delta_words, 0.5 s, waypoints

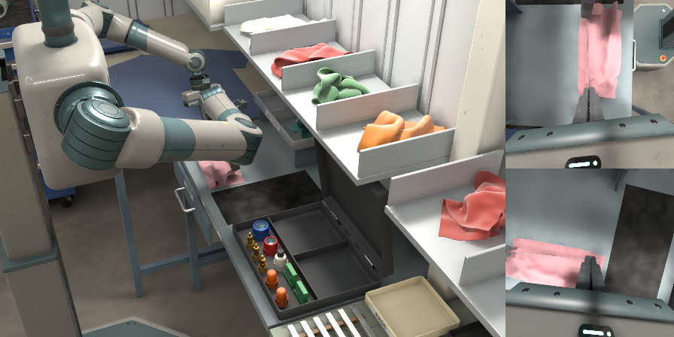R -83 1150 1635, 20 98 9, 41 0 -91, 1. L -167 1150 1816, 16 95 -27, -86 0 -51, 2. Base. Camera 1191, -1 58 82, 100 2 0

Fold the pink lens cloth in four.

R right 10 down 13 away 3 cw 3 tipright 1 close 1 L right 9 down 9 away 3 tipaway 0 close 2 B500500500
